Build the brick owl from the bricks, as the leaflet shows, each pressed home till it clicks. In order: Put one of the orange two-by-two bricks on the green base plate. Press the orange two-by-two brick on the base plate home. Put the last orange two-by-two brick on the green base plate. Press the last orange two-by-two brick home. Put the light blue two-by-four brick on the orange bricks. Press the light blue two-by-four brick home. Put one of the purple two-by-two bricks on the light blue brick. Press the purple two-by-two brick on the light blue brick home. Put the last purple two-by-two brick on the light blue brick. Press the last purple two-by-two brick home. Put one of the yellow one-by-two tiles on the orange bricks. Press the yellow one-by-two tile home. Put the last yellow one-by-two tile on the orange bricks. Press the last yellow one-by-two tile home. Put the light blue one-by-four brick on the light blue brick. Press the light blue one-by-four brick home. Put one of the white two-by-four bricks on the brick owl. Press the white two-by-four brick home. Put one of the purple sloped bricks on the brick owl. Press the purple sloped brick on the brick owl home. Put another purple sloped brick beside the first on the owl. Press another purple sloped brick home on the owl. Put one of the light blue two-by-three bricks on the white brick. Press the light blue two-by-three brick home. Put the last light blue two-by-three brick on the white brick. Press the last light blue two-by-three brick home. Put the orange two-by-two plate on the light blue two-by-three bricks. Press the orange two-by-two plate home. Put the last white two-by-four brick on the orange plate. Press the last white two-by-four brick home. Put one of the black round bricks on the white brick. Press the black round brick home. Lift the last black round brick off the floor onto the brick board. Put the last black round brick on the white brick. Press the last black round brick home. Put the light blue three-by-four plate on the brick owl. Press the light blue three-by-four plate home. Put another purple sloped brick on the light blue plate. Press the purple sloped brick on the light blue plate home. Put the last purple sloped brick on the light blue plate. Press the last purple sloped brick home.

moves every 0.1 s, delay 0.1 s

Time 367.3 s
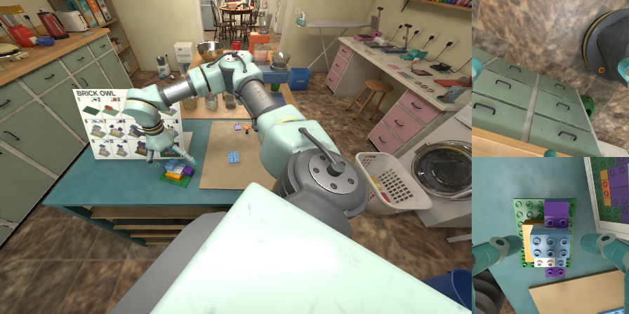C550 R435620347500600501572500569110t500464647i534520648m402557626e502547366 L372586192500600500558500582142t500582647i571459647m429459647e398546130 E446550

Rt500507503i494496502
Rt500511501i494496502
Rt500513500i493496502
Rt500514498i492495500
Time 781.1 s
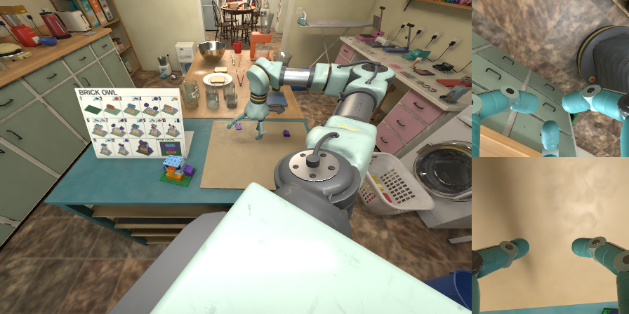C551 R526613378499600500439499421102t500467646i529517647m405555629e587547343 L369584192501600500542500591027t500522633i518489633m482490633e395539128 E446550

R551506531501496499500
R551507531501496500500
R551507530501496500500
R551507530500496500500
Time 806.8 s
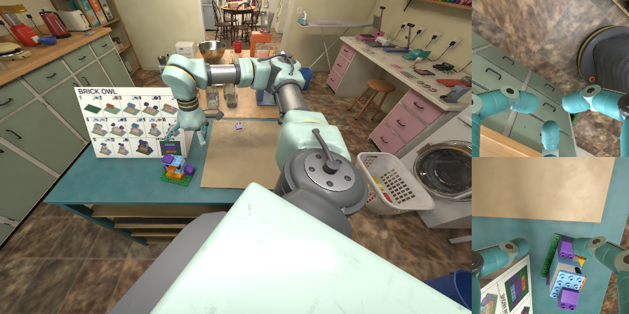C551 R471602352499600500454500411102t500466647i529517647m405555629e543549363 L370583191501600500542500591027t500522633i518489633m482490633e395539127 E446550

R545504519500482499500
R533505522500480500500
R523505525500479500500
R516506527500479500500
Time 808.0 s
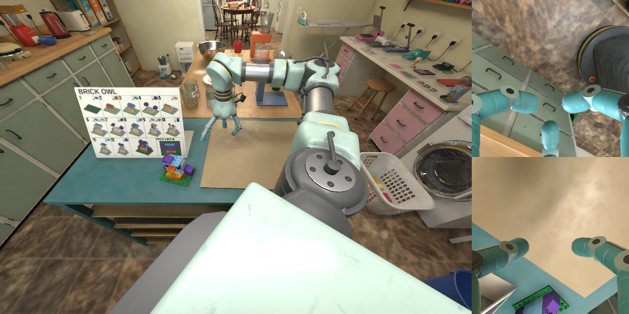C551 R492608375500600500521500402102t500466647i529517647m405555629e561550358 L370583191500600500542500591027t500522633i518489633m482490633e395539127 E446550

R512506527501478500500
R512506527501478500500
R512506527501478500500
R512506527500477500500
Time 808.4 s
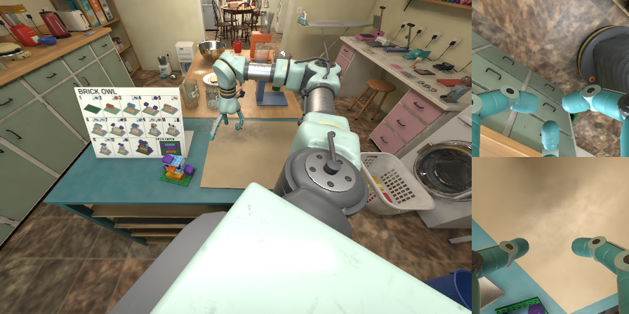C551 R496611384500600500543500410102t500466647i529517647m405555629e562550358 L370583191500600500542500591027t500522633i518489633m482490633e395539127 E446550

R512506527500477500500
R512506528500477500500e495497502
R512506528501478500500
R512506527501478500500
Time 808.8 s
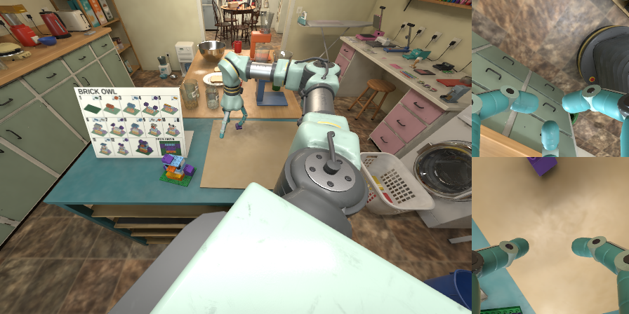C551 R500613393500600499564499423102t500466647i529517647m405555629e561550358 L370583191500600500542500591027t500522633i518489633m482490633e395538127 E446550

R511506526501478500500
R511506526500477501500
R511505528500477501500
R512506528500478500500
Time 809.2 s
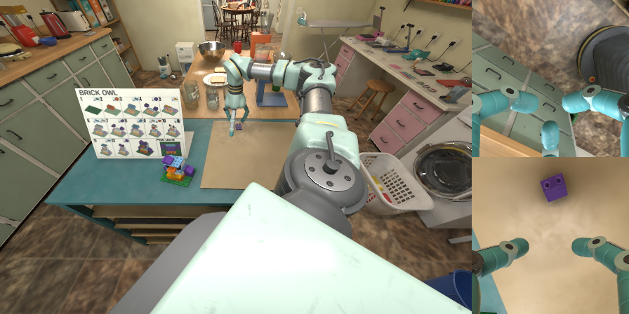C550 R499618407500600500582500443102t500466647i529517647m405555629e556552366 L371586193501600500539500592027t500522633i518489633m482490633e398541130 E446550

R511507527501478500500
R510511523501481500500
R508515519501484500500
R506518512
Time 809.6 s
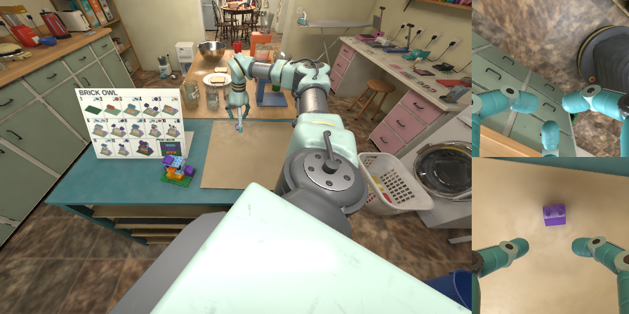C550 R502621415500600499593500463102t500466647i529517647m405555629e552553367 L371586193501600500539500592027t500522633i518489633m482490633e398541130 E446550

R504519506501494500500
R502514501
hold
R501502499500500500500
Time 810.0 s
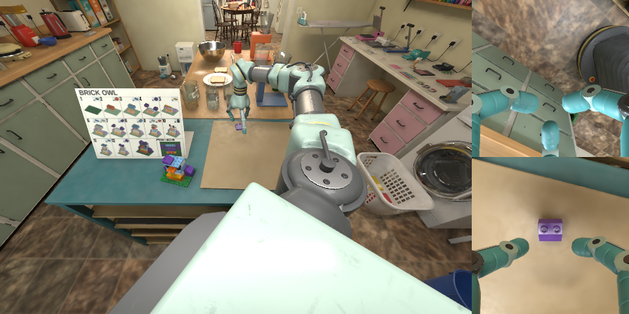C550 R503627418500600500595500470102t500466647i529517647m405555629e551555367 L371586193500600500539500592027t500522633i518489633m482490633e398541130 E446550

hold
hold
hold
hold
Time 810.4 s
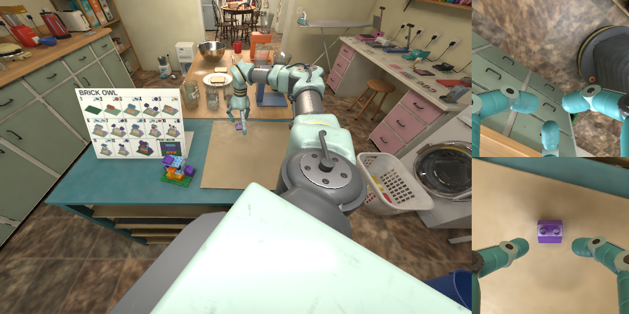C550 R503627418500600500595500470102t500466647i529517647m405555629e551555367 L371586193500600500539500592027t500522633i518489633m482490633e398541130 E446550

hold
R500498499
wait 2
R499505498
R499512498
R500516497
R501515498
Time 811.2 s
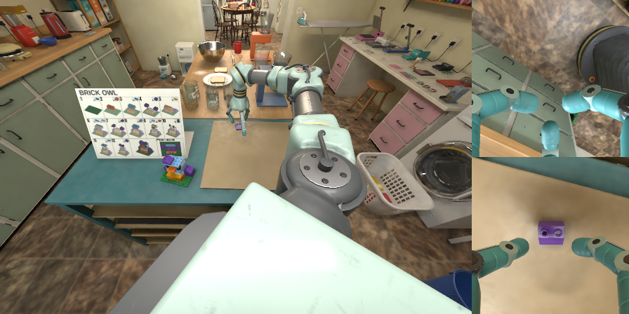C550 R503630417500600500595500470102t500466647i529517647m405555629e550556367 L371586193500600500539500592027t500522633i518489633m482490633e398541130 E446550

R501512499
R501511499
R500511499
R500511499
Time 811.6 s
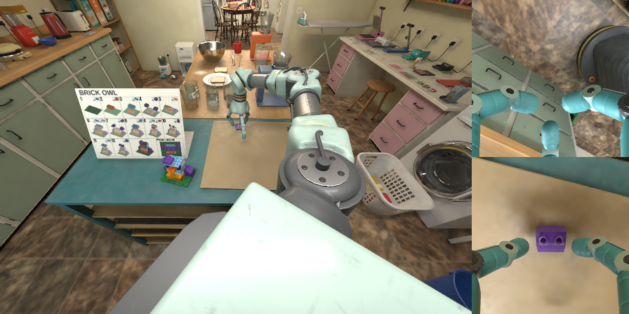C550 R503634417500600500595500470102t500466647i529517647m405555629e549558367 L371586193500600500539500592027t500522633i518489633m482490633e398541130 E446550

R500508499
hold
hold
hold
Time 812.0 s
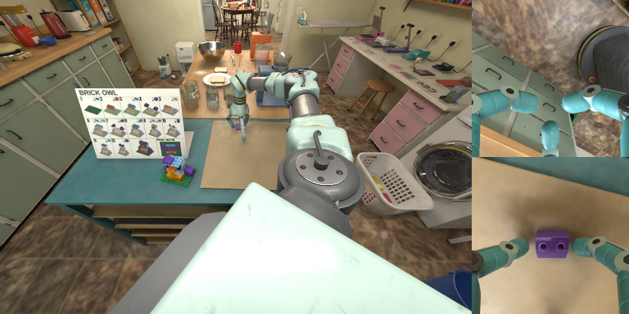C550 R503637417500600500595500470102t500466647i529517647m405555629e549559367 L371586193500600500539500592027t500522633i518489633m482490633e398541130 E446550

hold
Rt500509500i493496502
hold
Ri492496501
Ri490494499
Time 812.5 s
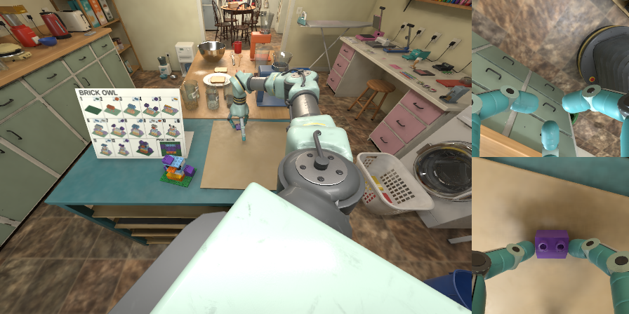C550 R503637417500600500595500470093t500474647i524514649m405555629e549559367 L371586193500600500539500592027t500522633i518489633m482490633e398541130 E446550

Rt500502499i489494497
Rt500505498i489493496
Rt500507497
Rt500510496
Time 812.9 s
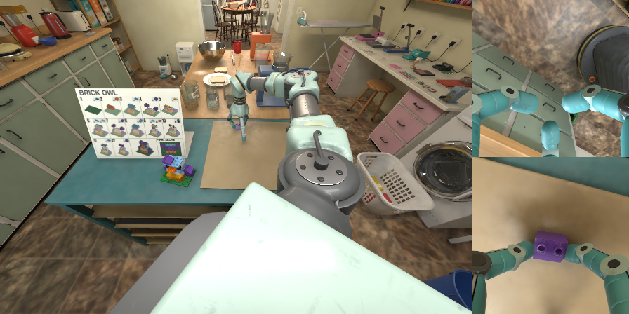C550 R503637417500600500595500470089t500474647i517513648m405555629e549559367 L371586193500600500539500592027t500522633i518489633m482490633e398541130 E446550

Rt500511496
Rt500511496
hold
hold
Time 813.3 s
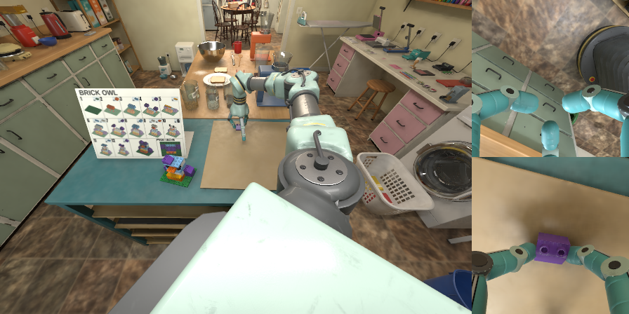C550 R503637417500600500595500470088t500477646i517516648m405555629e549559367 L371586193500600500539500592027t500522633i518489633m482490633e398541130 E446550

R500497499
R500495499
R500492499
R500490499
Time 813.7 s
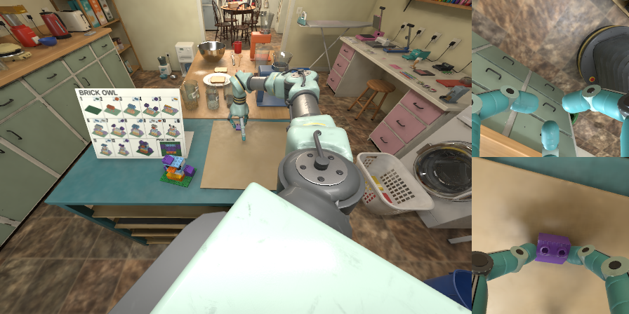C550 R503636417500600500595500470088t500477646i517516648m405555629e549559367 L371586193500600500539500592027t500522633i518489633m482490633e398541130 E446550

R501489499
R500489499
hold
R500495498
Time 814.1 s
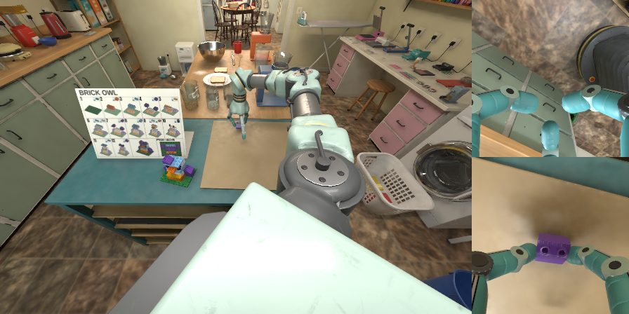C550 R502633417500600500595500470088t500477646i517516648m405555629e549558367 L371586193500600500539500592027t500522633i518489633m482490633e398541130 E446550

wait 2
R501498499
hold
R501497499500501500500
R500493495500503500500
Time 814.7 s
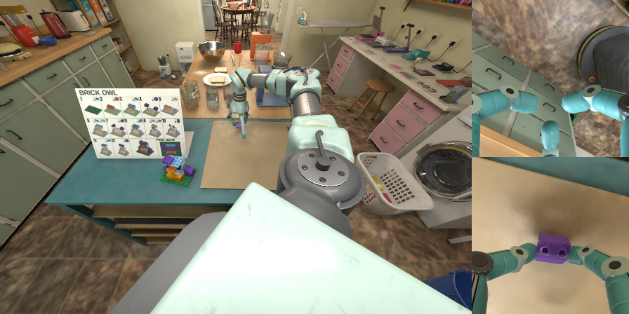C550 R503633417500600500595500470088t500477646i517516648m405555629e550557367 L371586193500600500539500592027t500522633i518489633m482490633e398541130 E446550

R500487490500506500500
R499481483500510500500
R498478478500514500500
R495480475500517500500
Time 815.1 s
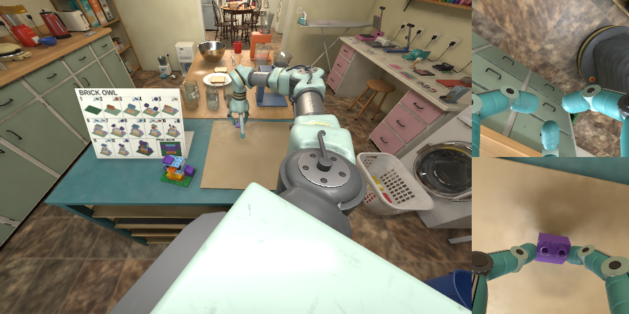C550 R502628413500600500592500461088t500477646i517516648m405555629e553556366 L372586193501600500539500592027t500522633i518489633m482490633e399541129 E446550

R492484474500520500500
R490488473500521500500
R489490472500522500500
R490490472500522500500
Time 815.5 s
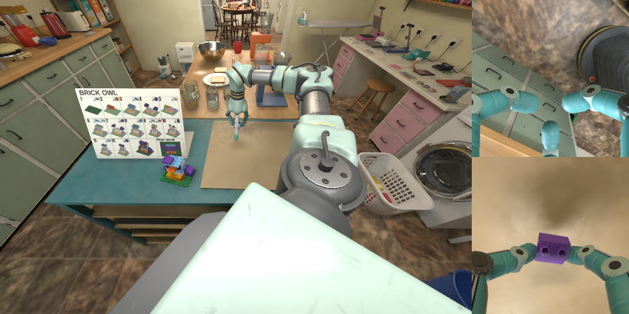C550 R499624405500600500582500442088t500477646i517516648m405555629e557555366 L371586193501600500539500592027t500522633i518489633m482490633e398541130 E446550

R490490472500522500500
R490490472500522500500
R490490472500522500500
R491490472500522500500
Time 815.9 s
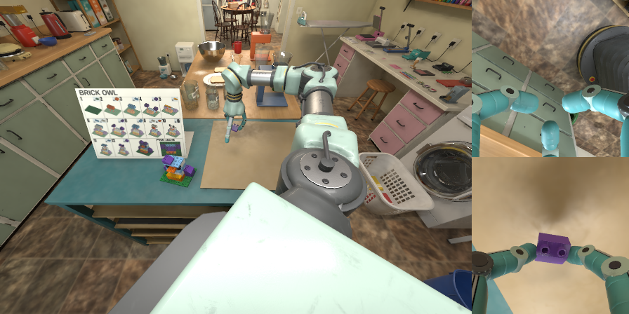C550 R496622397500600500565500424088t500477646i517516648m405555629e559554365 L371586193501600500539500592027t500522633i518489633m482490633e398541130 E446550

R491490473499522500500
R491490473499522500500
R490490473499522500500
R490490472500522500500
